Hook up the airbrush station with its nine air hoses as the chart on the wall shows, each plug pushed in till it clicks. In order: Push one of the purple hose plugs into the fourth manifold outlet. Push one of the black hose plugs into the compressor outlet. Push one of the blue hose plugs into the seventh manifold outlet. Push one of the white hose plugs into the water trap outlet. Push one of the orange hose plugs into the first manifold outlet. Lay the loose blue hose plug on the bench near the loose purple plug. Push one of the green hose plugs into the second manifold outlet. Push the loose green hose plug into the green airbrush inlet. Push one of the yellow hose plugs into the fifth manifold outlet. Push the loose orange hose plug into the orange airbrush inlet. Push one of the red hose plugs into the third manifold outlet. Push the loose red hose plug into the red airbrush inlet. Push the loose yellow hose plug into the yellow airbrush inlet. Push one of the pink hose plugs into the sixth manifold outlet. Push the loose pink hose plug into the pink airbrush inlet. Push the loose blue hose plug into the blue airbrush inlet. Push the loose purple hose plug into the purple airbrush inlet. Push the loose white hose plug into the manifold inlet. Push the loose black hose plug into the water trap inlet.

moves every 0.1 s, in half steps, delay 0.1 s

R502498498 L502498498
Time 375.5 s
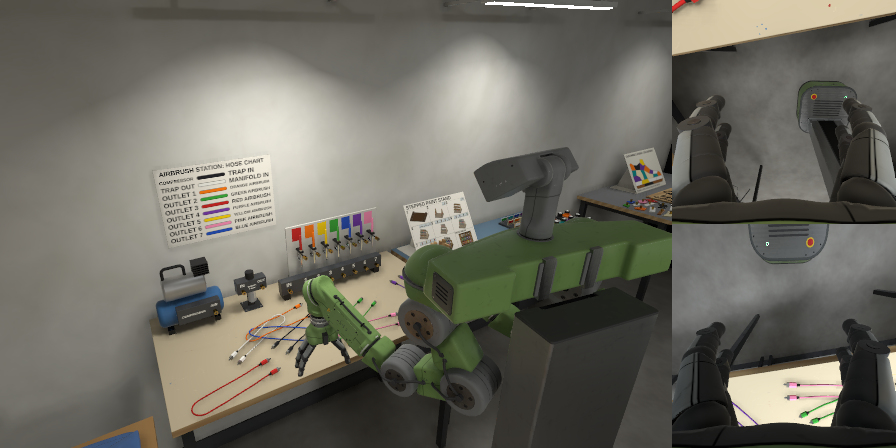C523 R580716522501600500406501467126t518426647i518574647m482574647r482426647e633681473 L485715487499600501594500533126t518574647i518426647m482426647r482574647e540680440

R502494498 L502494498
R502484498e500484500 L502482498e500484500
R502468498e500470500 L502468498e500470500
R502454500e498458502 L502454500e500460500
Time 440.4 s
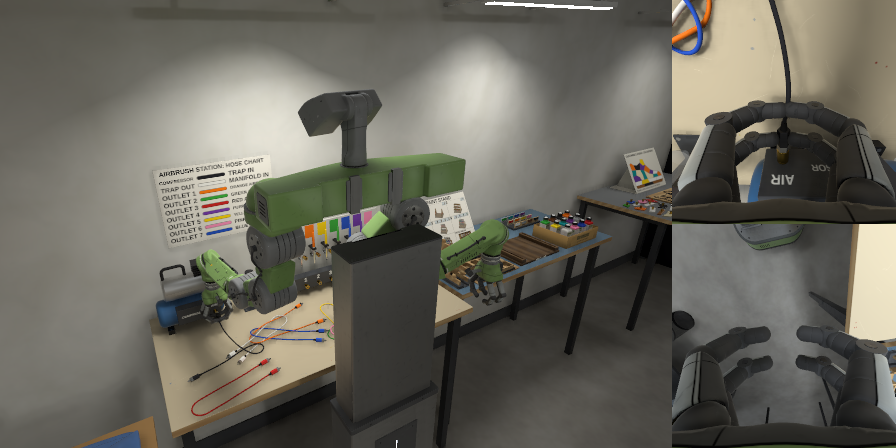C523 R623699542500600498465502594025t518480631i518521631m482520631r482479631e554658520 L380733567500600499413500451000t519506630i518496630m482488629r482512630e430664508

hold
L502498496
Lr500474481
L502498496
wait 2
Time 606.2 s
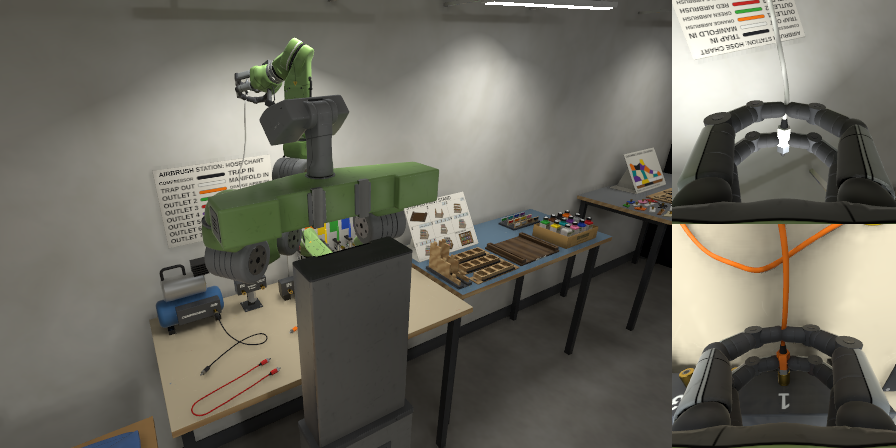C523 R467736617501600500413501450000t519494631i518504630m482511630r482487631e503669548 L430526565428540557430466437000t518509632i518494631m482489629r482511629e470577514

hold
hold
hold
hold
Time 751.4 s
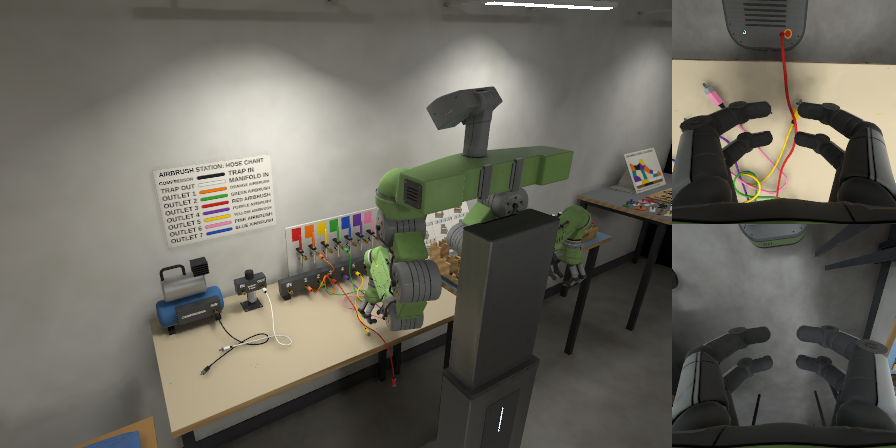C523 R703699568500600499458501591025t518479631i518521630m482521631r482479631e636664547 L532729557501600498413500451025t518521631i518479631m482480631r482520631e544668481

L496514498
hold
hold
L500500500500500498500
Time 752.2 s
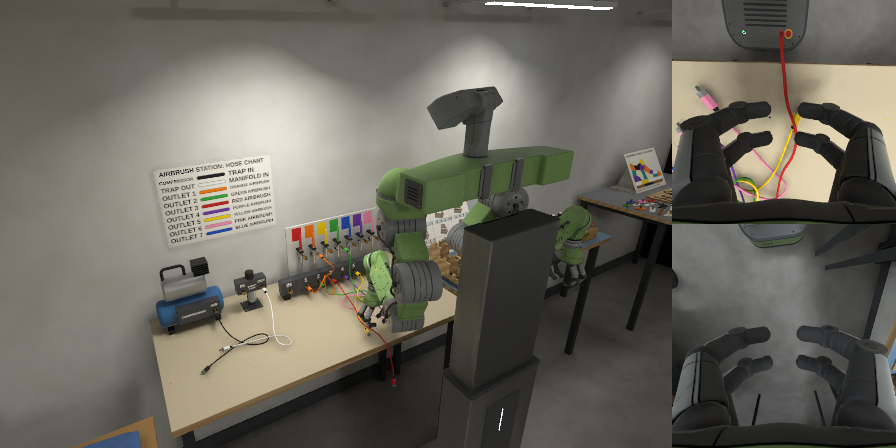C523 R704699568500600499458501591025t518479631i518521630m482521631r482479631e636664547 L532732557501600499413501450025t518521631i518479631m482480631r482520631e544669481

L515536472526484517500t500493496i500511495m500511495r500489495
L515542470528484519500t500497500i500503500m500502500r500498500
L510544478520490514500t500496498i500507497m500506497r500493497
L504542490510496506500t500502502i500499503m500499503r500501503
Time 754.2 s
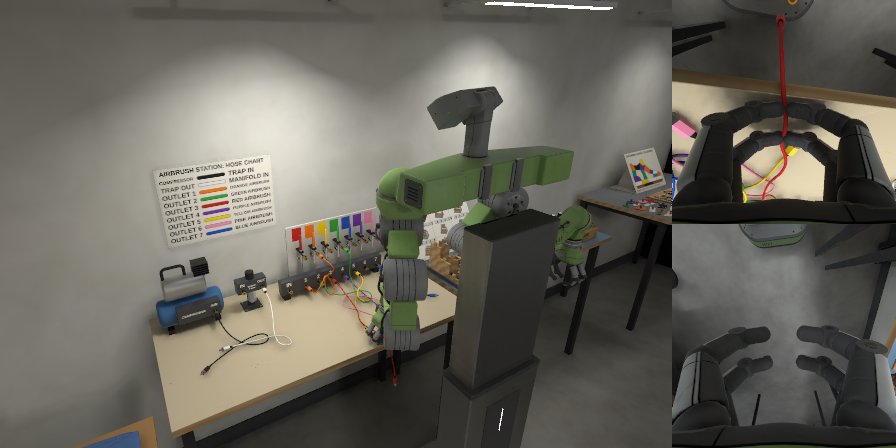C523 R704699568500600499458501591025t518479631i518521630m482521631r482479631e636664547 L535746551486597518420500441000t518508631i518493631m482493631r482507631e540670464

Li500518488m500518488r500482488
Lt500488492
Lm500519487
Li500519487r500481487
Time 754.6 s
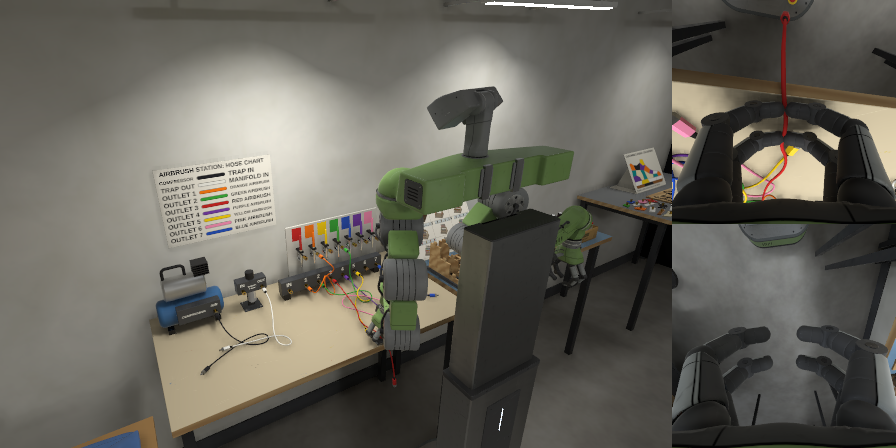C523 R704699568500600499458501591025t518479631i518521630m482521631r482479631e636664547 L535746551486597518420500441000t518508631i518493631m482493631r482507631e540670464

Lt500487491m500520486
Li500520486r500480486
hold
Lt500486491i500521485m500521485r500479485
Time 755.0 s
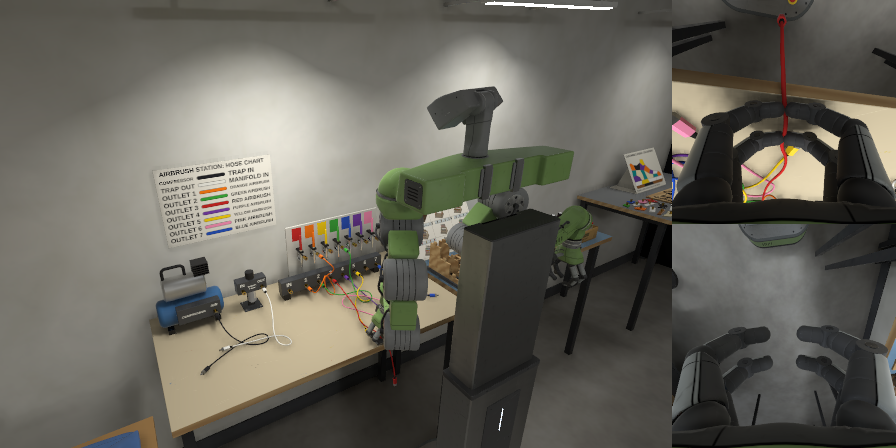C523 R704699568500600499458501591025t518479631i518521630m482521631r482479631e636664547 L535746551486597518420500441000t518508631i518493631m482493631r482507631e540670464

hold
Lt500486490i500522484m500522484r500478484
hold
Lt500485489i500523483m500523483r500478483
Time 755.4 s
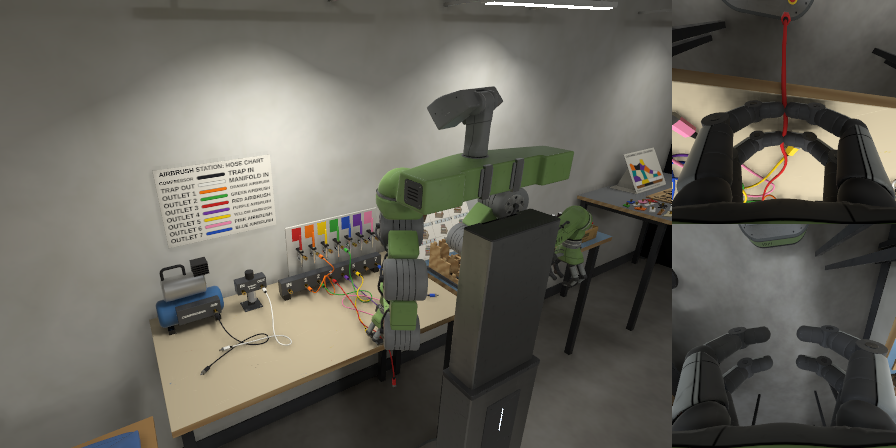C523 R704699568500600499458501591025t518479631i518521630m482521631r482479631e636664547 L535746551486597518420500441000t518508631i518493631m482493631r482506631e540670464

Lr500477483
Lm500524482r500477482
Li500522483
L500500500t500486490m500524482r500477482
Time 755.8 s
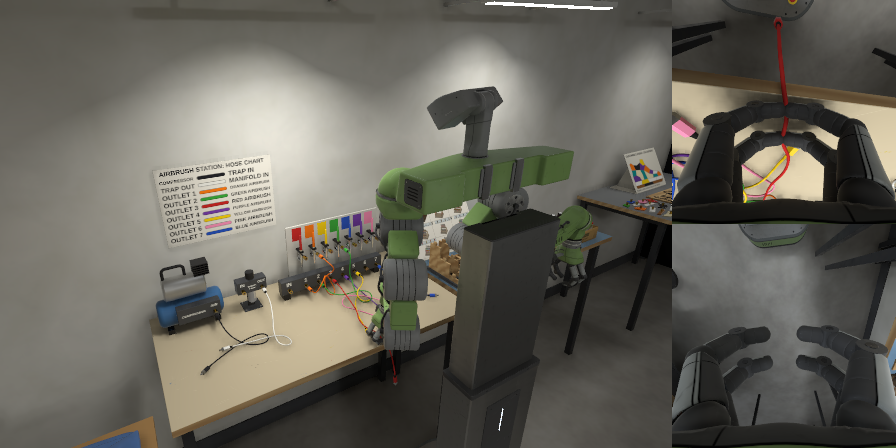C523 R703699568500600499458501591025t518479631i518521630m482521631r482479631e636664547 L535746551486597518420500441000t518506630i518495630m482494631r482506630e540670464

Lt500485489i500523482m500524481
Lr500476481
Li500524481m500525480
hold
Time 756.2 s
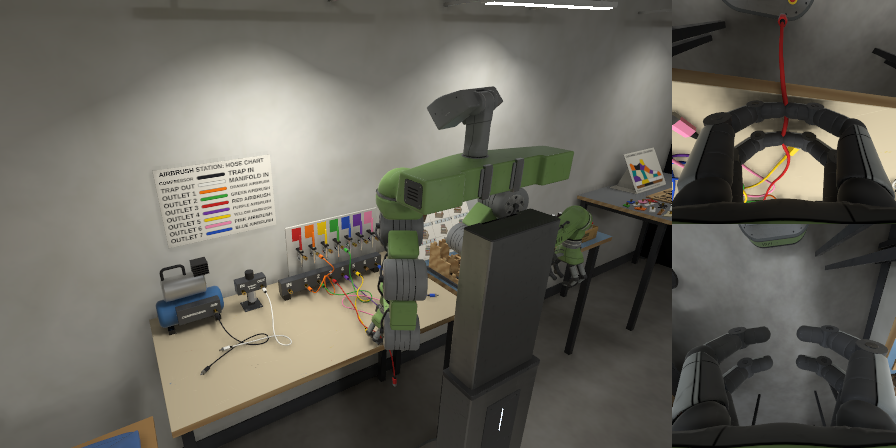C523 R703699568500600499458501591025t518479631i518521630m482521631r482479631e636664547 L535746551486597518419500441000t518506630i518495630m482494631r482505630e540670464

L498498500t500484488i500525480m500526479r500475480
L498490502r500474479
L498480502i500525479m500526478e502502498
L496464506e504504498
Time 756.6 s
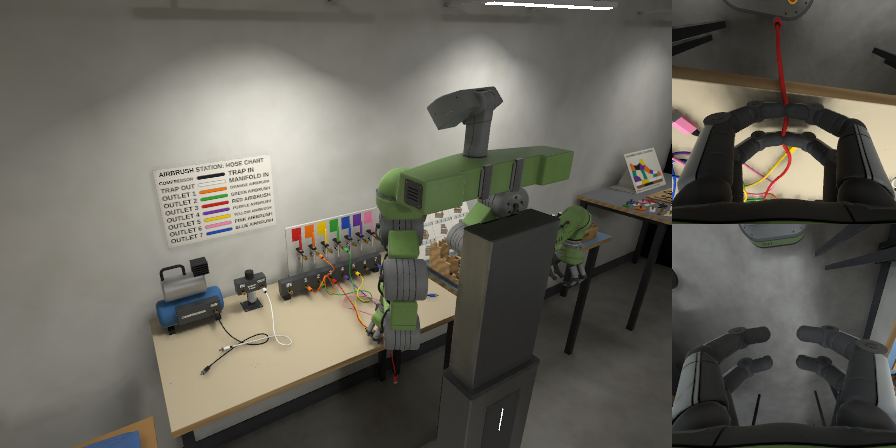C523 R704699568500600499458501591025t518479631i518521630m482521631r482479631e636664547 L535744552486597518419500441000t518506630i518495630m482494631r482505630e540670464

L492452508500502498500
L484440514498506498500
L478434520498512498500
L469426525496520498500
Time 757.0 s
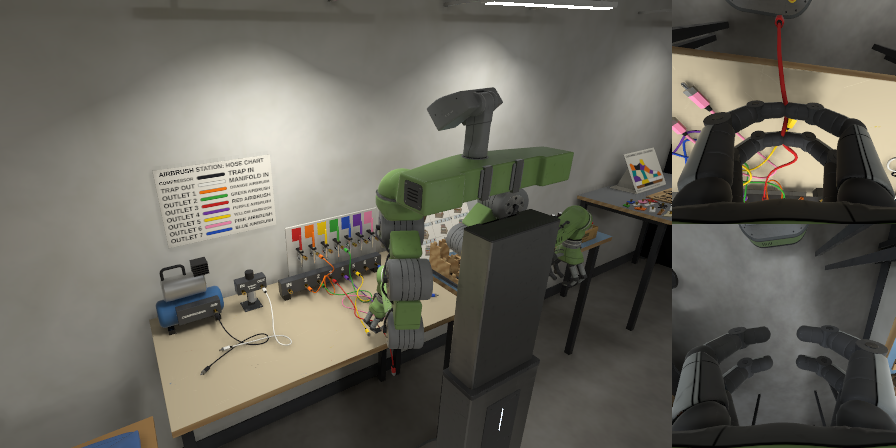C523 R703699568500600499458501591025t518479631i518521630m482521631r482479631e636664547 L532733554488598518418501443000t518506630i518495630m482494631r482505630e542670465

L461422529494526498500
L457420531494528498500
L455422531492530498500
L451428529492530498500t500484487
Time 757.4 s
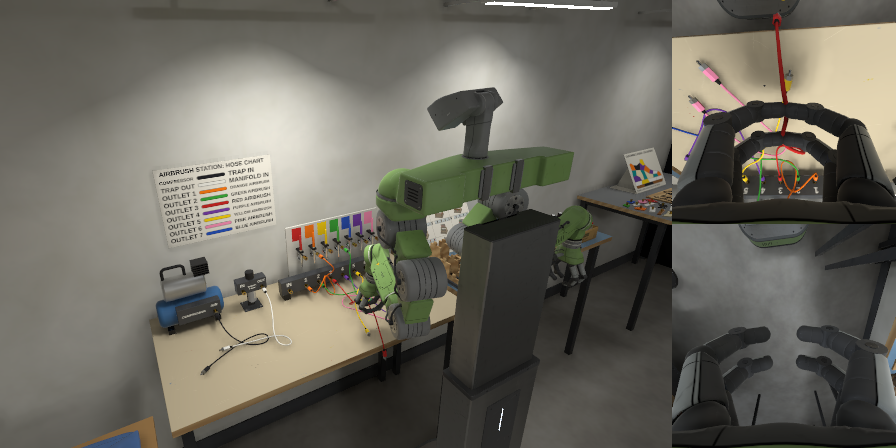C523 R704699568500600499458501591025t518479631i518521630m482521631r482479631e636664547 L524716560493598517408501460000t518506630i518495630m482494631r482505630e546668474

L444440523492530498500
L428464509492530498500
L412486498492530500500
L402500490492530500500t500484488
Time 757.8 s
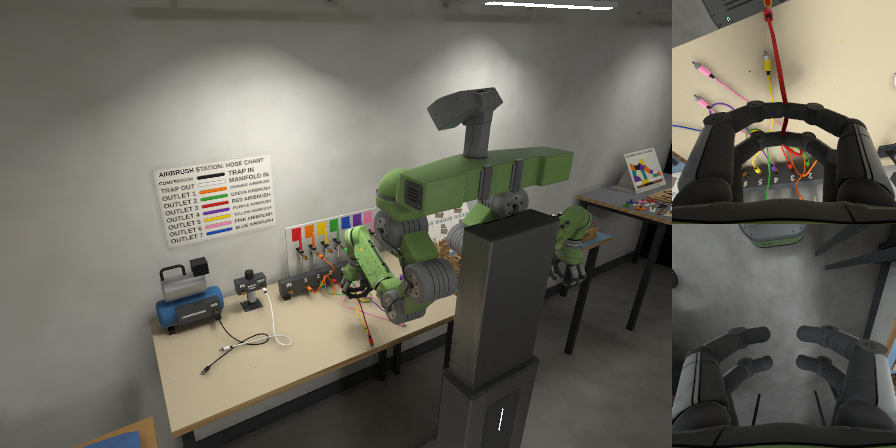C523 R704699568500600499458501591025t518479631i518521630m482521631r482479631e636664547 L511706564499599512402501482000t518506629i518495630m482494631r482505630e545666488

L398508490492530500500
L404520500494528502500
L412534512494528502500
L500500496500500502500
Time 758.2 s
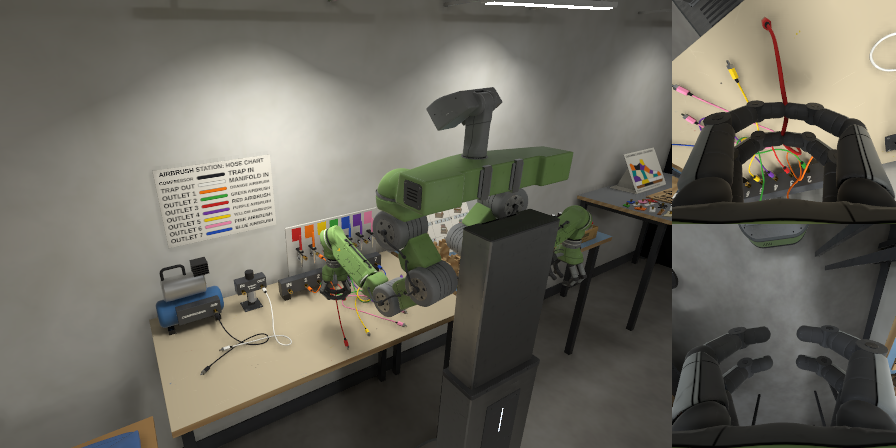C523 R703699568500600499458501591025t518479631i518521630m482521631r482479631e636664547 L495707563502600508400502500000t518506629i518495630m482494630r482505630e539666499

hold
L502500496
hold
hold
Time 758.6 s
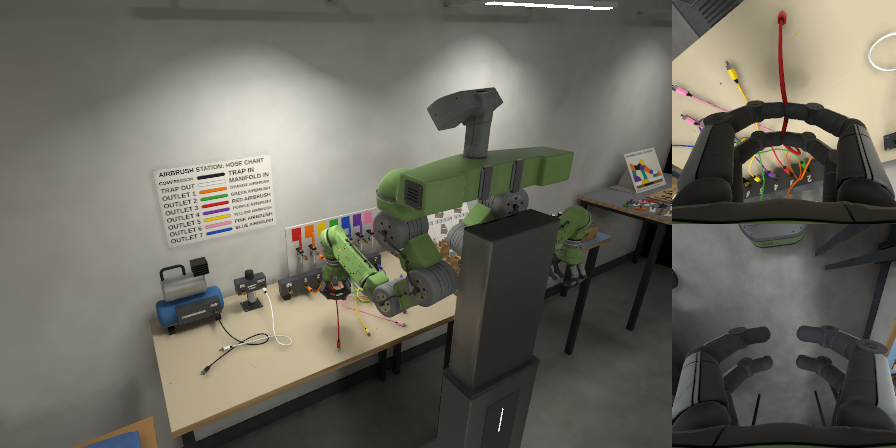C523 R704699568500600499458501591025t518479631i518521630m482521631r482479631e636664547 L495707563501600508400501501000t518506629i518495630m482494630r482505630e539666499

L492508506e496492506
L486514516
L475524532
L467536543
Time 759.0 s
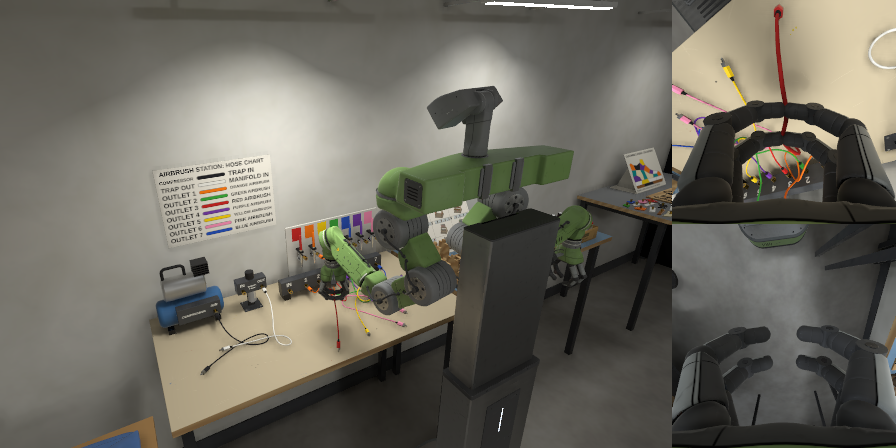C523 R703699568500600499458501591025t518479631i518521630m482521631r482479631e636664547 L493709565501600507400501500000t518506629i518495630m482494630r482505630e538666500

L455542547500502500500
L447544545500506500500
L437548535498512502500
L430554525496518502500
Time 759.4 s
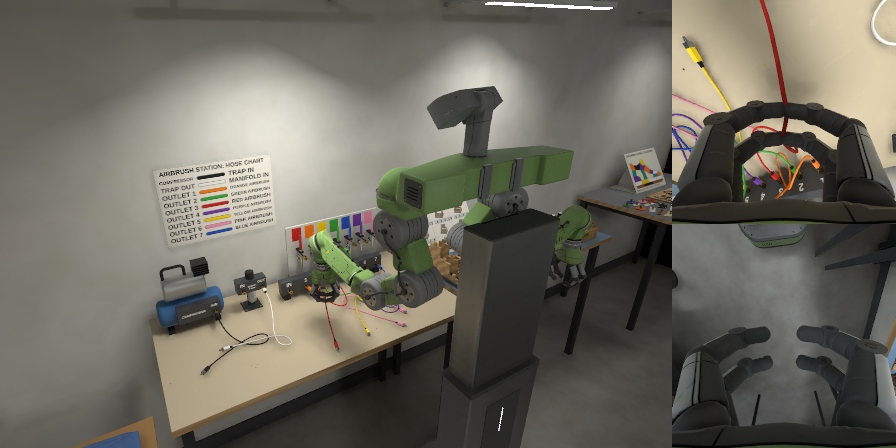C523 R703699568500600499458501591025t518479631i518521630m482521631r482479631e636664547 L483719575502600506400502504000t518506629i518495630m482494631r482505630e530668510

L426556521496522502500r500474479
L428554519498522504500
L438554519498524504500
L452554519496524504500
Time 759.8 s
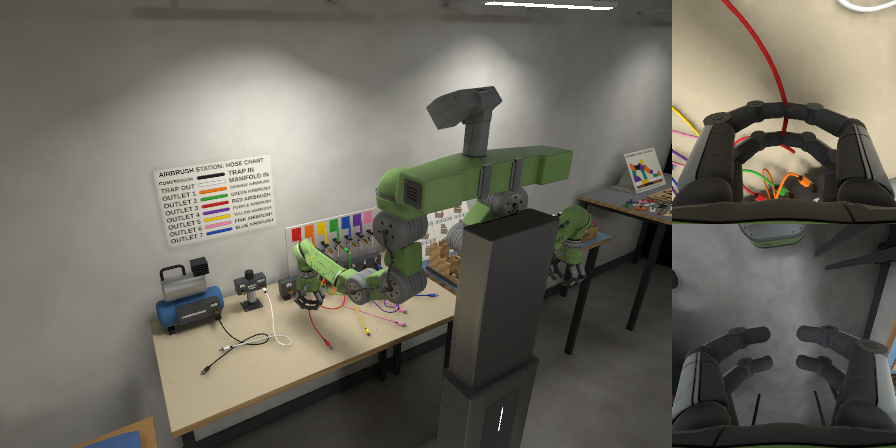C523 R703699568500600499458501591025t518479631i518521630m482521631r482479631e636664547 L467731580503600502402502519000t518506629i518495630m482494631r482505630e519670520

L464554521496522506500
L474550521498520506500
L484536516498516504500
L490522508500510504500
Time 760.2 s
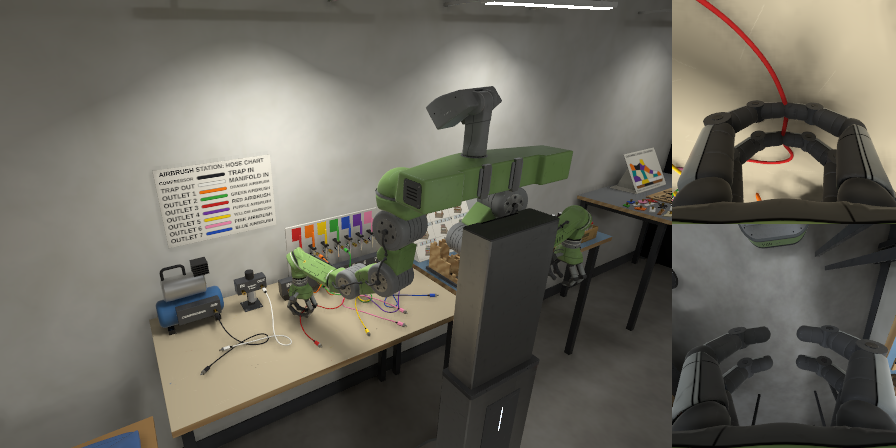C523 R703699568500600499458501591025t518479631i518521630m482521631r482479631e636664547 L459742585501600498406502535000t518506629i518495630m482494631r482505630e511670528

L496510502
hold
hold
hold
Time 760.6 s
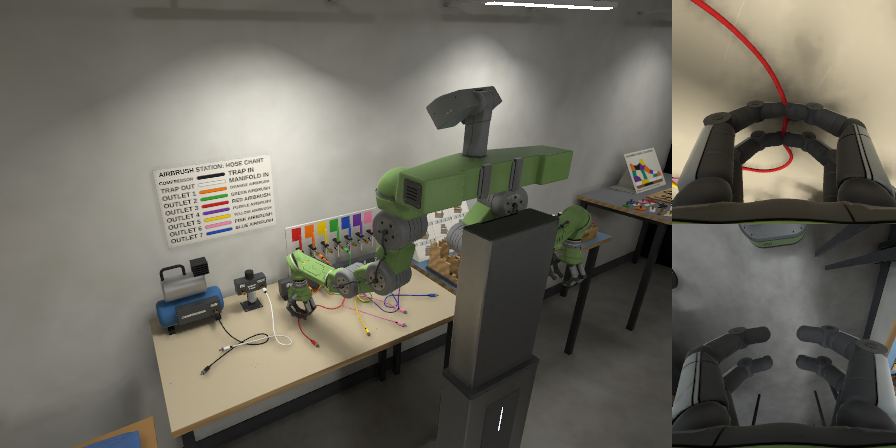C523 R703699568500600499458501591025t518479631i518521630m482521631r482479631e636664547 L459744586500600498407500538000t518506629i518495630m482494631r482505630e510670530

hold
L500498500500502500500t500485489i500525480m500526479r500475480
Lt500496500i500513496m500514495r500487496
L500498498500500500500t500526516i500478515m500479514r500522515
Lt500547517i500453516m500455515r500546516
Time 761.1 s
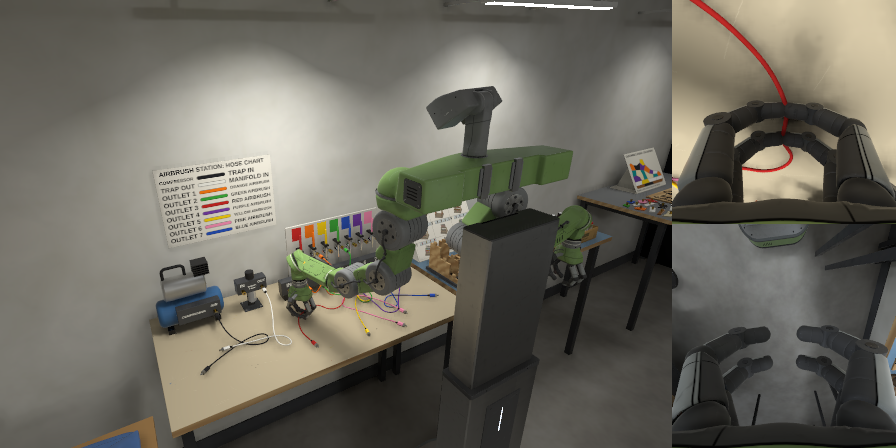C523 R703699568500600499458501591025t518479631i518521630m482521631r482479631e636664547 L458744586500600498408500538000t518506630i518495631m482494631r482505631e510670530

Lt500553512i500442511m500444510r500557511
Lt500547501i500457503m500456503r500553500
Lt500531495i500469498m500469498r500539494
Lt500519495i500481497m500484497r500524494
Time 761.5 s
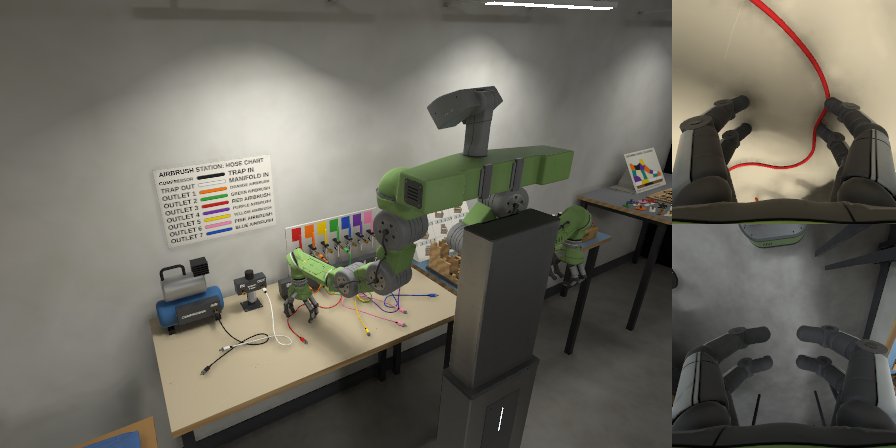C523 R704699568500600499458501591025t518479631i518521630m482521631r482479631e636664547 L458743586499600499408500538095t519559647i518447647m482445647r482557647e510670530

Lt500500501i500496500m500499500r500498501
Lt500488504i500509502m500509502r500486505
Lt500475505i500527503m500525504r500468507
Lt500467504i500540501m500538502r500459504
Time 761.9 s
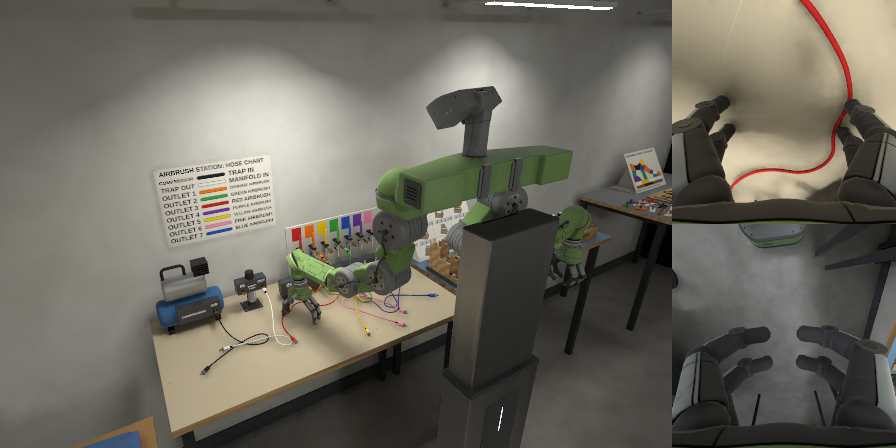C523 R703699568500600499458501591025t518479631i518521630m482521631r482479631e636664547 L458744586499600498408500538123t519572644i518434646m482433645r482572644e510670530

Lt500462500i500550495m500550496r500449497
Li500536494m500539495r500461495
Lt500487498i500514496m500517496r500480496
Lt500503500i500491502m500492501r500505500
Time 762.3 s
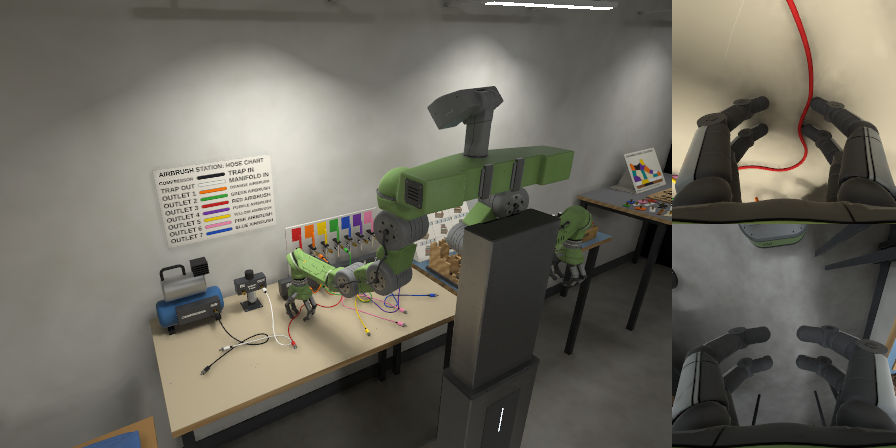C523 R704699568500600499458501591025t518479631i518521630m482521631r482479631e636664547 L458743586499600499408499538036t518533647i518481644m482479645r482525646e510670530

Lt500501499i500489499m500490500r500509501
Lt500503497i500489496m500489498r500510500
Lt500505498i500492495m500491498r500510500
L500498498t500505499i500492498m500491499r500511500
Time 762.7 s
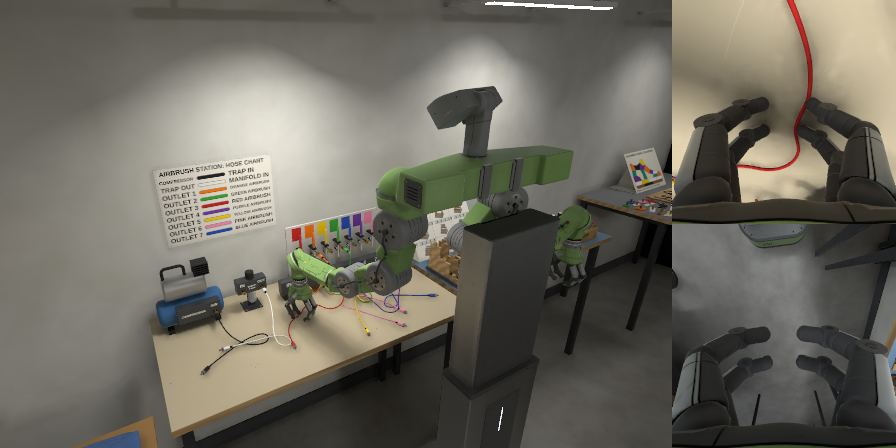C523 R703699568500600499458501591025t518479631i518521630m482521631r482479631e636664547 L458744586499600499408500538041t518532645i518475642m482474644r482525645e510670530

L500484498t500505500i500493500m500492500r500511501
L500462498t500504500i500494500m500494500r500508500
L500442498500498498500t500507502i500488506m500490503r500509501
L502432496500492500500t500512504i500484507m500486504r500513502
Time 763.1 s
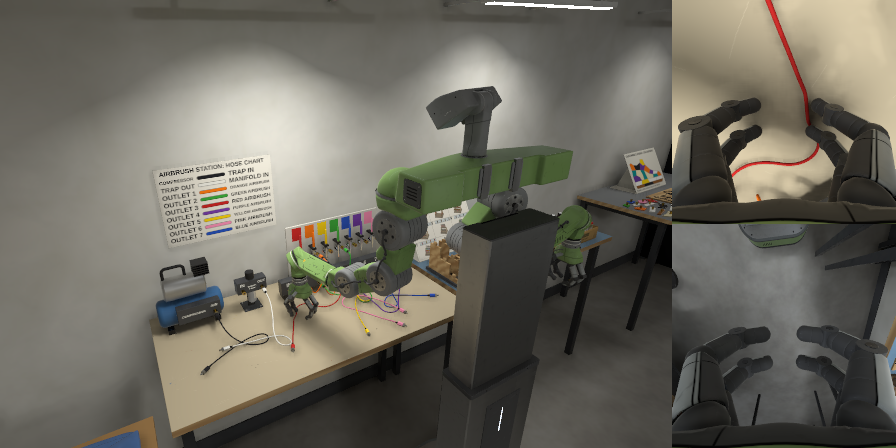C523 R703699568501600499458502591025t518479631i518521630m482521631r482479631e636664547 L458740586499600498408500538054t518537643i518467640m482465643r482536645e511669529

L502428496500480500500t500503499i500496499m500498497r500502496
L502432494500456498500t500493491i500512486m500509486r500492488
L502440492498432498500t500488487i500514485m500513485r500487485
L502444492498416498500t500487488i500511490m500511490r500489489
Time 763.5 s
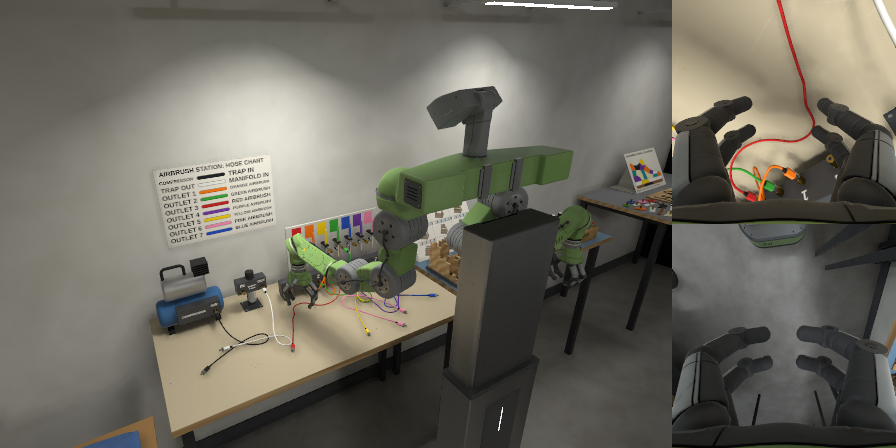C523 R703699568500600499458501591025t518479631i518521630m482521631r482479631e636664547 L459725585500600499402500522065t518542643i518461641m482461641r482540642e511665528

L502448490500408498500t500491493i500510497m500511496r500490495
L502446488500402500500i500510499m500511499r500490498
L504448488500402500500t500497498i500506499m500506499r500494499
L506456486500404498500t500496499i500504499m500505499r500494499
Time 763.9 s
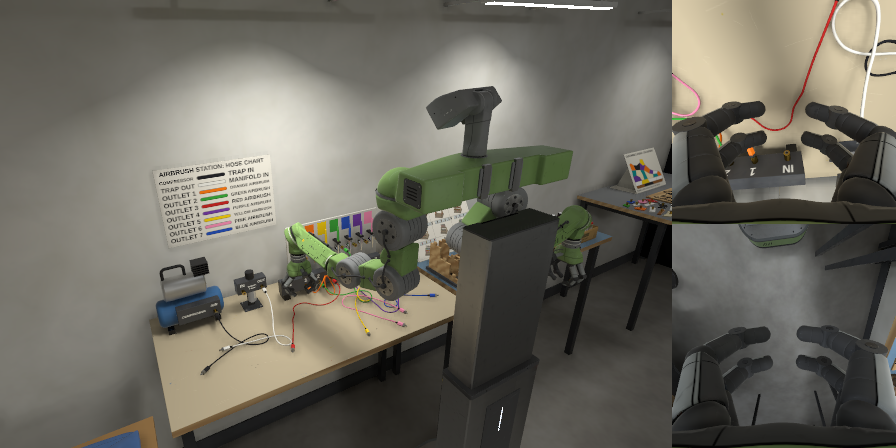C523 R703699568500600499458501591025t518479631i518521630m482521631r482479631e636664547 L459714584500600499410500456037t519528631i518475631m482475631r482526631e512659527

L506470480500404498500t500494500i500502500m500502500r500497500
L509490470498402498500t500496499i500502499m500502499r500498499
L511510464498404498500t500494497i500509496m500508496r500492496
L513522460500404500500t500497500i500501500m500501500r500499500
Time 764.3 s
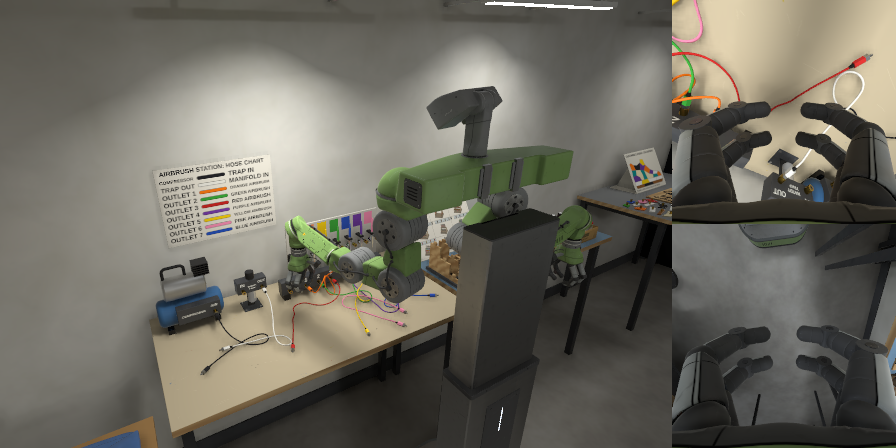C523 R703699568500600499458501591025t518479631i518521630m482521631r482479631e636664547 L461707579501600500462501407028t519523630i518479630m482479630r482521630e514653524

L513528458500404500500t500498500i500505499m500505499r500495499
L515530458500402500500t500500502i500496502m500496502r500503502e523518470
L515532458500404500500e523524470
L515532458500404500500
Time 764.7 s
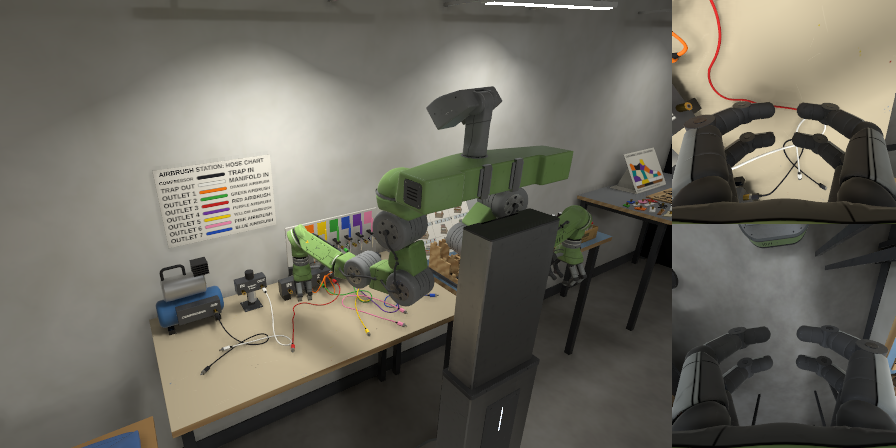C523 R703699568501600499458501591025t518479631i518521630m482521631r482479631e636664547 L464713571501600501534501406021t519520630i518483629m482483629r482517629e519655517

L513532460500404500500i500498501
L513532460500404500500
L515530460500404500500
L515530460500404500500
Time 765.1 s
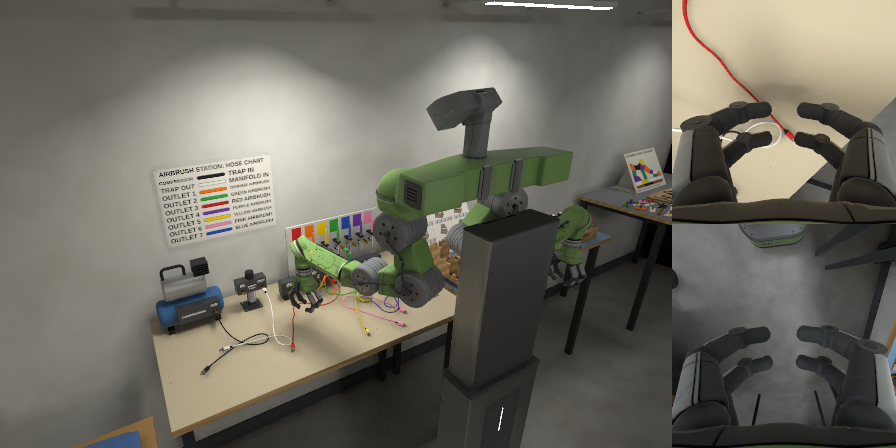C523 R703699568500600499458501591025t518479631i518521630m482521631r482479631e636664547 L466720563500600501588501452025t519520631i518480630m482479630r482520630e524656511

L515532460500404500500
L513534460500402500500
L513532462500406500500
L513534466500418500500
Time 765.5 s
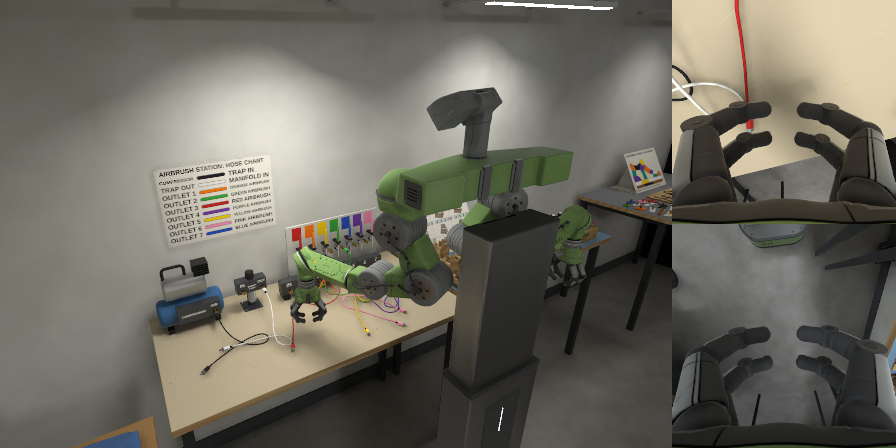C523 R703699568500600499458501591025t518479631i518521630m482521631r482479631e636664547 L469727554499600501597500523025t519520631i518479631m482479630r482520630e529656506

L511536472500434500500
L504532480500456500500
L502522490500480500500
L500512496500494500500
